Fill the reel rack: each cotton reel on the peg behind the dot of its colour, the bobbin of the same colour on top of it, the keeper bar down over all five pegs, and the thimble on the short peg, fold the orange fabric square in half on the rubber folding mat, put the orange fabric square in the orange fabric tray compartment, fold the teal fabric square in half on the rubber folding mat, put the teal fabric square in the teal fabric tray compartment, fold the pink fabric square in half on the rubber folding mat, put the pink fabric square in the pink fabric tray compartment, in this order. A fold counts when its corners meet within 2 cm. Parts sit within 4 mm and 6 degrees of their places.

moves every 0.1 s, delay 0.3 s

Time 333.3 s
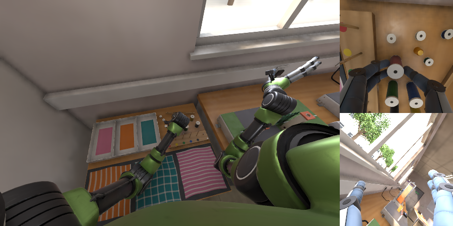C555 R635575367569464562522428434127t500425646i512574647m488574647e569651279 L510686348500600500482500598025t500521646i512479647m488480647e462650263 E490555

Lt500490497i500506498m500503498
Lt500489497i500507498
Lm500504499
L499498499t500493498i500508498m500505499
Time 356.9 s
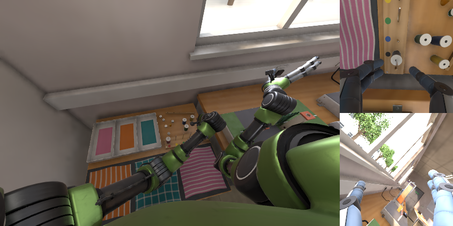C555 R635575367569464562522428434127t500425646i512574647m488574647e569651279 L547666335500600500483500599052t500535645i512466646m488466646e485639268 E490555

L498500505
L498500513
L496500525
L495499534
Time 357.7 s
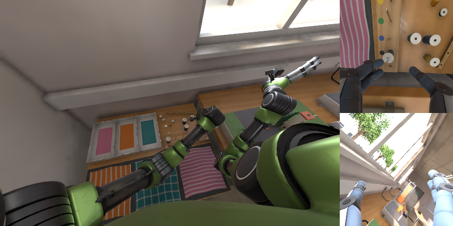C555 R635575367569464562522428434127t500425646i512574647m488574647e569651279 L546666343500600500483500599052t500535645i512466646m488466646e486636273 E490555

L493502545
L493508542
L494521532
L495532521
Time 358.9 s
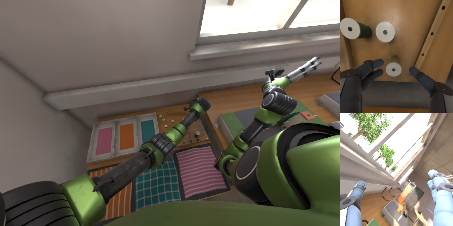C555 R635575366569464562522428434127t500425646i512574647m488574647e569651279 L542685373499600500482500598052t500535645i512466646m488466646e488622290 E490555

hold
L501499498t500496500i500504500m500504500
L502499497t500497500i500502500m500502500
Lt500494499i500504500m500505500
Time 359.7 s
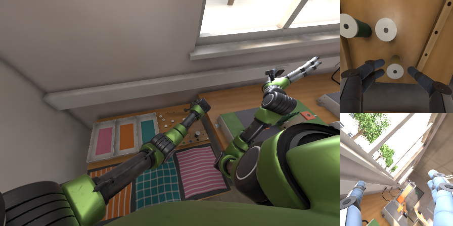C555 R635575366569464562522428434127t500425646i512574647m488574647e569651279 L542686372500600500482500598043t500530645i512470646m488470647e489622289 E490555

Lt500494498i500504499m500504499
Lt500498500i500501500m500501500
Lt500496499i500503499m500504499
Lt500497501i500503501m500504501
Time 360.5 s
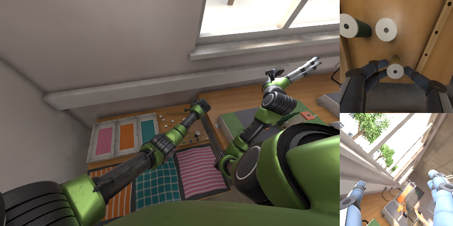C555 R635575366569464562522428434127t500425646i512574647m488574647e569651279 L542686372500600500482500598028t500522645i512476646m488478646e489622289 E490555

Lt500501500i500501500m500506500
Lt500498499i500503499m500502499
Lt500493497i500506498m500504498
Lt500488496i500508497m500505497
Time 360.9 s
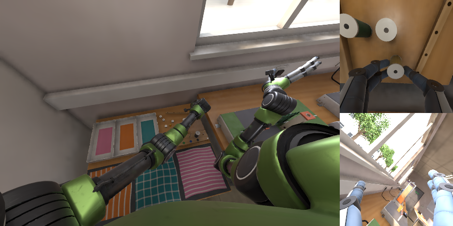C555 R635575366569464562522428434127t500425646i512574647m488574647e569651279 L542686372500600500482500598023t500521646i512478647m488482647e489623289 E490555

Lt500491497i500506498m500505498
hold
L499498499t500493498i500507498
L499494499
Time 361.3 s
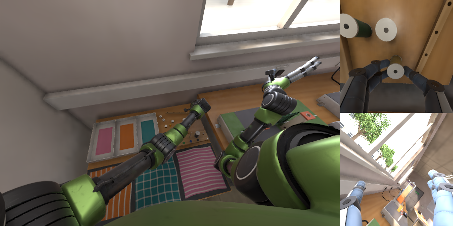C555 R635575366569464562522428434127t500425646i512574647m488574647e569651279 L542686372500600500482500598021t500519645i512479647m488483646e489622289 E490555

L500488498
L500480498
L500472498
L499463499
L499457499
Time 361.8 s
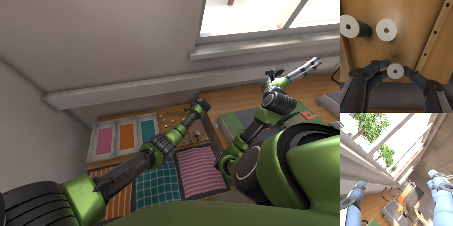C555 R635575366569464562522428434127t500425646i512574647m488574647e569651279 L542684372500600500482500598021t500519645i512478647m488483646e489623289 E490555

L498454498
L496454495
L490459486t500492498
L484466477t500491497i500508497m500506498
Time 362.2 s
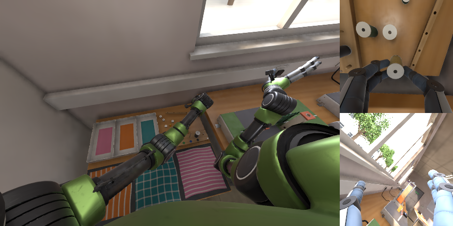C555 R635575366569464562522428434127t500425646i512574647m488574647e569651279 L542671372500600500482500598021t500519645i512478647m488483646e489623289 E490555

L477479469t500490497i500509497m500507498
L473489464i500510497
L471497462
L470499462
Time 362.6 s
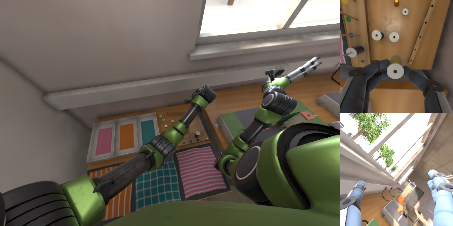C555 R635575366569464562522428434127t500425646i512574647m488574647e568651278 L539657367500600501482499598021t500519645i512479646m488483646e486627286 E490555

L470500461
L471501461499500500500
L471501461
L471500461
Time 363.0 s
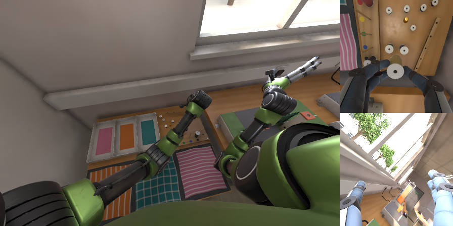C555 R635575366569464562522428434127t500425646i512574647m488574647e569651279 L529655354500600501482499598021t500519645i512479646m488483646e479638277 E490555

L471500461
L472500462
L475501466
L479501472
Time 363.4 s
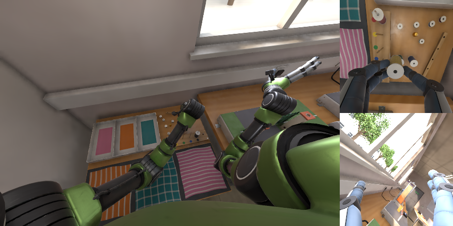C555 R635575366569464562522428434127t500425646i512574647m488574647e569651279 L520655342501600501483500598021t500519645i512479646m488483646e473644270 E490555

L485504480
L491507488
L495506494
hold
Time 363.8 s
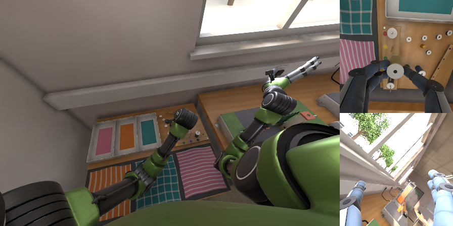C555 R635575367569464562522428434127t500425646i512574647m488574647e569651279 L511656330500600500482500598021t500519645i512479646m488483646e465650260 E490555

hold
L499500498500501500500
hold
hold
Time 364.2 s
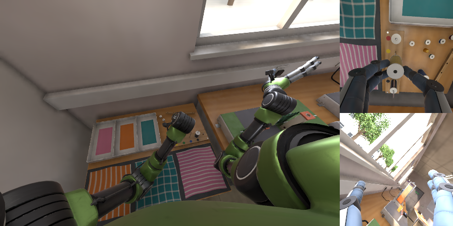C555 R636575367569464562522428434127t500425646i512574647m488574647e569651279 L509658328500600500482500598021t500519645i512479646m488483646e463651258 E490555

hold
L500500499
L500501498
L500503498
L499505498
L499506498
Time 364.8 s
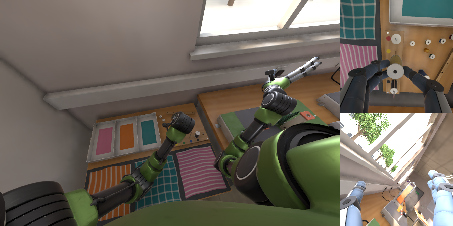C555 R635575367569464562522428434127t500425646i512574647m488574647e569651279 L509658327500600500483500599021t500519645i512479646m488483646e463651258 E490555

L499506498
L499506499
L499506499
L499506499
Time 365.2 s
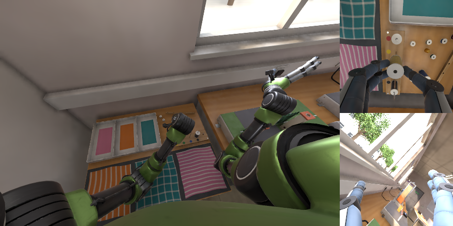C555 R635575367569464562522428434127t500425646i512574647m488574647e569651279 L509660327500600500483500599021t500519645i512479646m488483646e462652257 E490555

L499507498
L499507498
L499506499
L500506499
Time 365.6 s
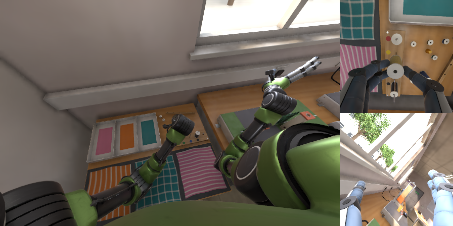C555 R635575367569464562522428434127t500425646i512574647m488574647e569651279 L509662327500600500483500599021t500519645i512479646m488483646e461652256 E490555

L500506499
L499506499
L499506499
L499506499
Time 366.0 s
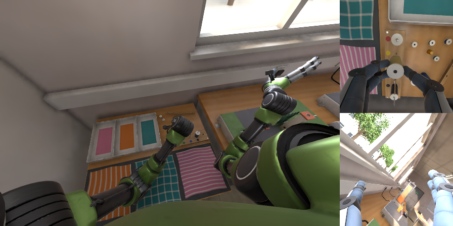C555 R635575367569464562522428434127t500425646i512574647m488574647e569651279 L509665327500600500483500599021t500519645i512479646m488483646e460652255 E490555

L499506499
L499506499
L499507499
L499507499
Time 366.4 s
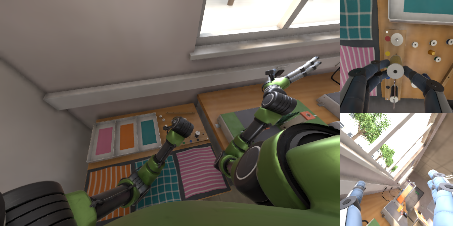C555 R635575367569464562522428434127t500425646i512574647m488574647e569651279 L509667327500600500483500599021t500519645i512479646m488483646e460653254 E490555

L500506499
L500506499
L500506499
L499507499
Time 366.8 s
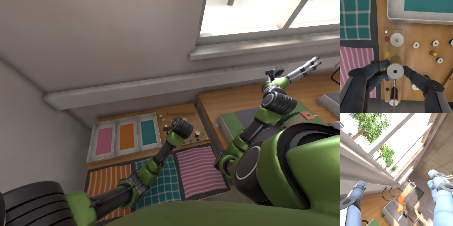C555 R635575367569464562522428434127t500425646i512574647m488574647e569651279 L509670327500600500483500599021t500519645i512479646m488483646e459653254 E490555

L499506499
L499506498
L499506498
L499507499
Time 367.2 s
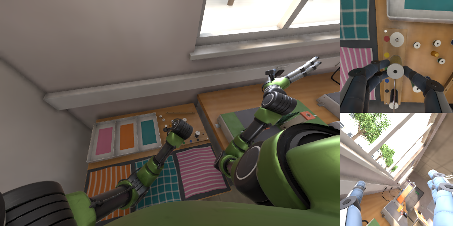C555 R635575367569464562522428434127t500425646i512574647m488574647e569651279 L509672327500600500483500599021t500519645i512479646m488483646e458653253 E490555

L499507499
L499506499
L499506499
L499506499
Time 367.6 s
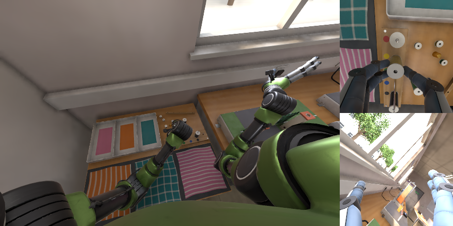C555 R635575367569464562522428434127t500425646i512574647m488574647e569651279 L509675327500600500483500599021t500519645i512479646m488483646e457654252 E490555

L499506499
L500506499
L500506499
L499506498
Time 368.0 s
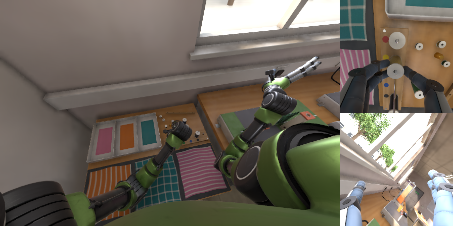C555 R635575367569464562522428434127t500425646i512574647m488574647e569651279 L509677327500600500483500599021t500519645i512479646m488483646e457654251 E490555

L499506499
L499506499
L499507499
L499507499
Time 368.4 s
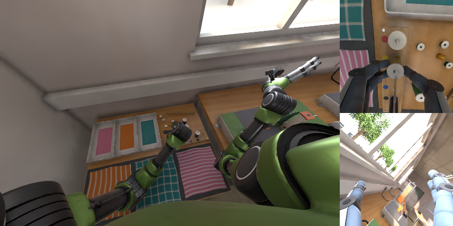C555 R635575367569464562522428434127t500425646i512574647m488574647e569651279 L509680327500600500483500599021t500519645i512479646m488483646e456654251 E490555

L499505499
hold
L499499499
hold
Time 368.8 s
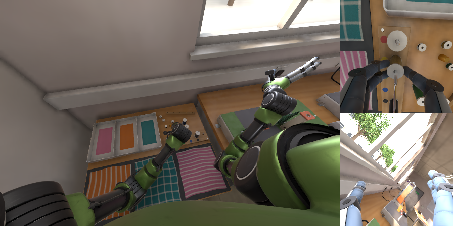C555 R635575367569464562522428434127t500425646i512574647m488574647e569651279 L509682327500600500483500599021t500519645i512479646m488483646e456654250 E490555

hold
hold
hold
hold
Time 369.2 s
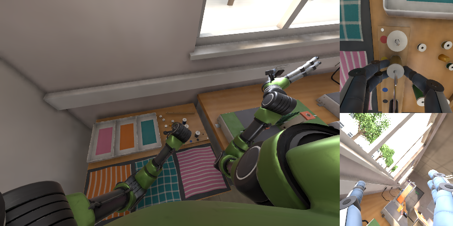C555 R635575367569464562522428434127t500425646i512574647m488574647e569651279 L509682327500600500483500599021t500519645i512479646m488483646e456654251 E490555

Lt500494498i500506499m500504499
Lt500498500i500501500m500501500
Lt500501500i500499500m500499500
Lt500502500i500498500m500498500
Lt500503500i500497500m500496500
Lt500506500i500495500m500493500
Lt500514500i500487500m500485500
Li500491500
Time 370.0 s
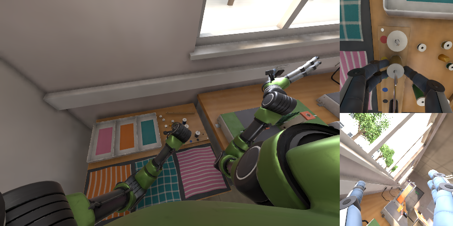C555 R635575367569464562522428434127t500425646i512574647m488574647e569651279 L509682327500600500483500599025t500521645i512477647m488481647e456654250 E490555

hold
hold
hold
hold
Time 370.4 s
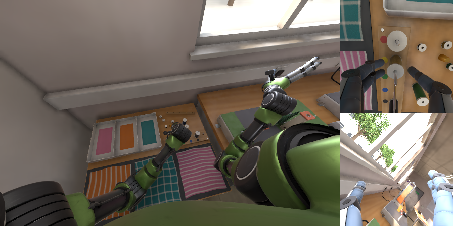C555 R635575367569464562522428434127t500425646i512574647m488574647e569651279 L509682327500600500483500599049t500534645i512467647m488468647e456654250 E490555

L500495499
L500480499
L500465499
L499455499
L499458499
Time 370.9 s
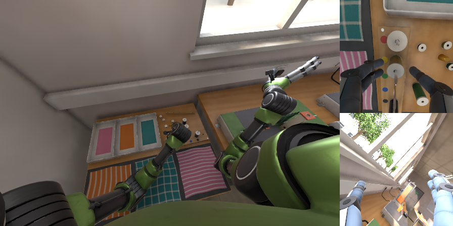C555 R635575367569464562522428434127t500425646i512574647m488574647e569651279 L509681327500600500483500599052t500535645i512466647m488466647e456654250 E490555

L498472498
hold
hold
L499499499
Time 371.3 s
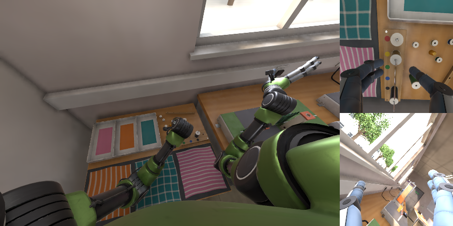C555 R635575367569464562522428434127t500425646i512574647m488574647e569651279 L509667327500600500483500599052t500535645i512466647m488466647e459653254 E490555

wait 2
L502500501500499500500
L504499504500498500500
L506499507500496500500
L508499510500495500500
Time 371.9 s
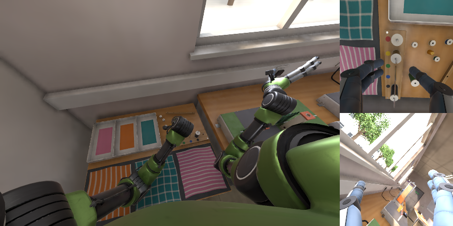C555 R635575367569464562522428434127t500425646i512574647m488574647e569651279 L509665327500600500483500599052t500535645i512466647m488466647e460652255 E490555

L511500513500492500500
L513500515501490500500
L515499517501487500500
L515499518501485500500
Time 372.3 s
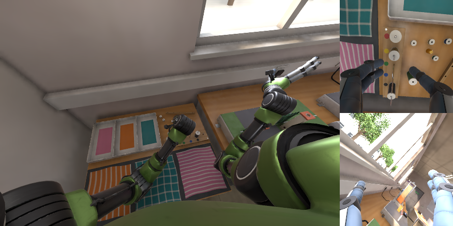C555 R635575367569464562522428434127t500425646i512574647m488574647e569651279 L511665329500600500479500598052t500535645i512466647m488466647e463651258 E490555

L515499518500484500500
L515499518500483500500
L516499518500483500500
L516499519501483500500
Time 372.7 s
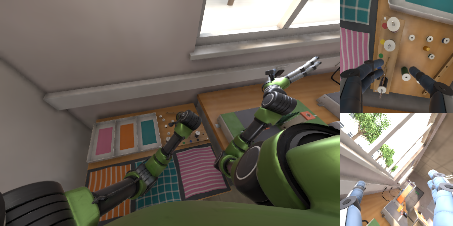C555 R635575367569464562522428434127t500425646i512574647m488574647e569651279 L517665336500600500463500593052t500535645i512466647m488466647e470647265 E490555

L516500518501484500500
L515502518501484500500
L514506516500485499500
L512511515500487499500
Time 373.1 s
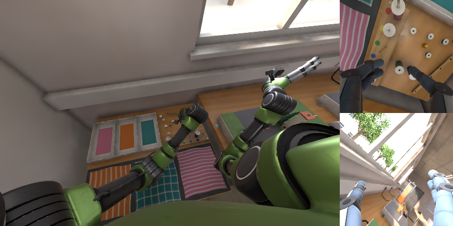C555 R635575367569464562522428434127t500425646i512574647m488574647e569651279 L523665343499600500444500583052t500535645i512466647m488466647e478641272 E490555

L509516511500490500500
L506520508501493500500
L503523504
L500523501
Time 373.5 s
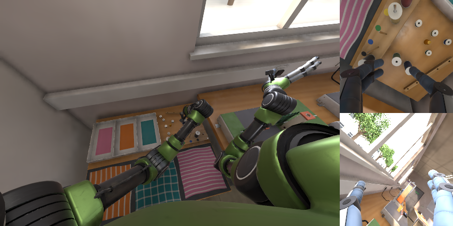C555 R635575367569464562522428434127t500425646i512574647m488574647e569651279 L528668349500600500430500572052t500535645i512466647m488466647e482635278 E490555

L499524499
L499523498
L500520499
L500517499
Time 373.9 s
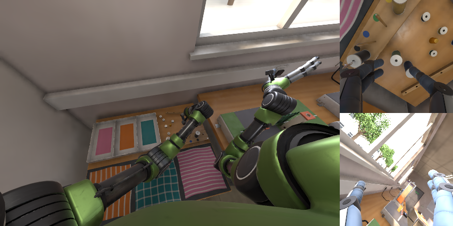C555 R635575366569464562522428434127t500425646i512574647m488574647e569651279 L529677351500600500427499568052t500535645i512466647m488466647e482635277 E490555

L499513499
L499509498
L499505499
hold
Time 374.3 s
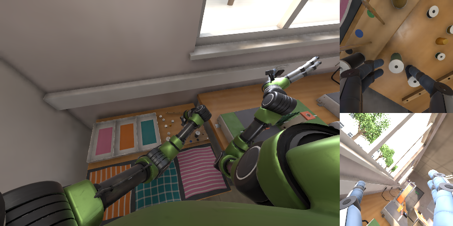C555 R635575366569464562522428434127t500425646i512574647m488574647e569651279 L529684351500600500427499568052t500535645i512466647m488466647e482636277 E490555

L499500499
hold
hold
L498499498t500499500i500501500m500501500
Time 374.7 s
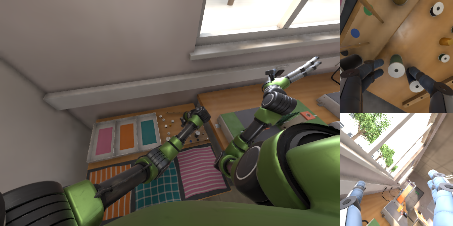C555 R635575366569464562522428434127t500425646i512574647m488574647e569651279 L529686351500600501427499568052t500535645i512466647m488466647e482636277 E490555

L497499498t500495499i500504499m500504499
L497499498t500497500i500504500m500504500
Lt500495500i500505500m500505500
Lt500496500i500505500m500504500
L499499499t500496500i500505500m500505500
Lt500499500i500501500m500501500
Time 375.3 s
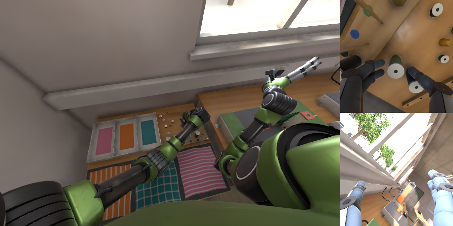C555 R635575366569464562522428434127t500425646i512574647m488574647e569651279 L529686351500600501427499568046t500532645i512469646m488469646e481637276 E490555

Lt500494499i500504499m500504499
Lt500499500i500501500m500501500
Lt500495499i500504499m500504499
Lt500499500i500501500m500501500
Lt500496500i500503500m500503500
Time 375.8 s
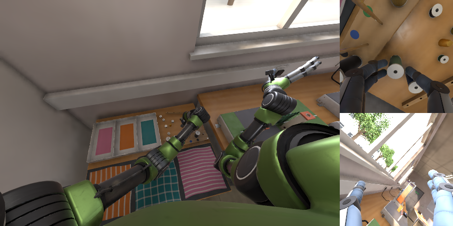C555 R635575366569464562522428434127t500425646i512574647m488574647e569651279 L528686351500600501427499568034t500526645i512475646m488474646e481637276 E490555

Lt500497501i500503501m500503501
Lt500497501i500504501m500503501
Lt500497500i500504500m500504500
Lt500498500i500501500m500505500
Lt500501500m500505500
Lm500505500
Lt500497499i500503499m500501499
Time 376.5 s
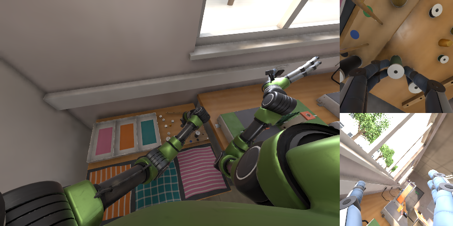C555 R635575366569464562522428434127t500425646i512574647m488574647e569651279 L529686351500600501427499568026t500522645i512479647m488479647e481637276 E490555

Lt500492497i500506498m500503498
Lt500492498m500502499
Lt500492498i500506499m500504499
L499497499i500507498
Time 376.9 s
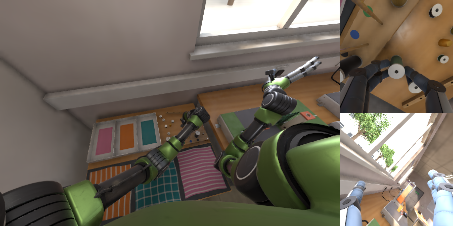C555 R635575366569464562522428434127t500425646i512574647m488574647e569651279 L529686351500600501427499568024t500522645i512479647m488482647e481637276 E490555

L499494499m500505498
L499490499
L500487499i500508498m500506498
L499483499t500493498
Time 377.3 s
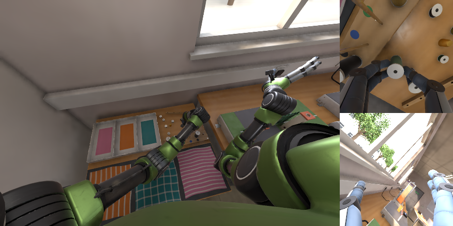C555 R635575366569464562522428434127t500425646i512574647m488574647e569651279 L529686351500600501427499568022t500520645i512479647m488482646e481637276 E490555

L499480499t500492498
L499478499
L499477499t500492497
L499476499500502500500i500509497
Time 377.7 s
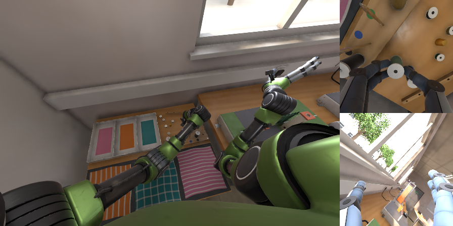C555 R635575366569464562522428434127t500425646i512574647m488574647e569651279 L529681351500600501427499568022t500520645i512479647m488482646e482636277 E490555

L499475499499505500500
L499475499500508500500t500492497
L499474499500510500500m500506498
L499475497500512500500t500491497
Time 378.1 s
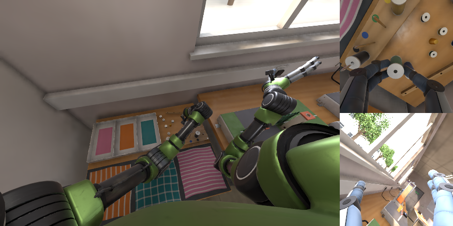C555 R635575366569464562522428434127t500425646i512574647m488574647e569651279 L528673351500600501428500569022t500520645i512479647m488482646e482636278 E490555

L498476495500514500500
L497478492500515500500i500510497
L495480489500515500500
L494483484500515500500
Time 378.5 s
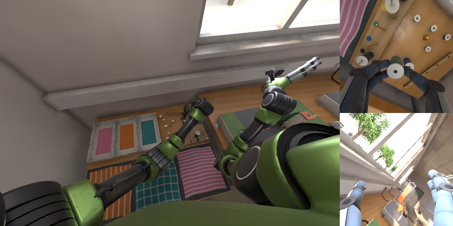C555 R635575366569464562522428434127t500425646i512574647m488574647e569651279 L528665351500600500436500577021t500520645i512479647m488483646e482635278 E490555

L493487480500516500500
L492491478500516500500
L491495477500515500500
L491497477500514500500
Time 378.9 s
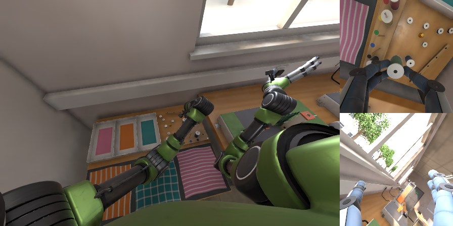C555 R635575366569464562522428434127t500425646i512574647m488574647e569651279 L527657347500600500453500588021t500520645i512479647m488483646e480639274 E490555

L492499477499513500500
L493499477499511500500
L493500478500509500500
L493501481500507500500
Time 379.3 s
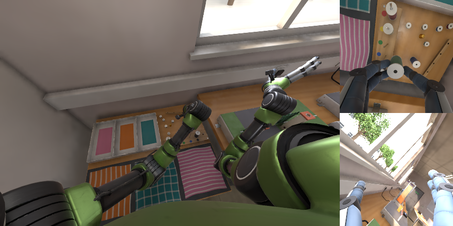C555 R635575366569464562522428434127t500425646i512574647m488574647e569651279 L524656339500600501471500596021t500520645i512479647m488483646e475643269 E490555

L494503485
L496504490
L498505494
hold
